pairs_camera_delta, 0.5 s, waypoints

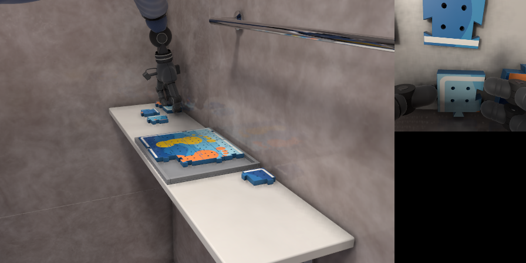R -93 -87 1440, 12 90 43, -38 -36 85, 52, tips 0 -39 162, 15 37 164, -15 36 163. Base. Camera 403, 0 -94 -33

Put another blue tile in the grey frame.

position x=+0 y=+0 z=+0 grip=-19 thumb thumb_x=+0 thumb_y=+4 thumb_z=-2 index index_x=+0 index_y=-3 index_z=-1 middle middle_x=+0 middle_y=-4 middle_z=-3 | base forward=+0 left=+0 turn_left=+0.0
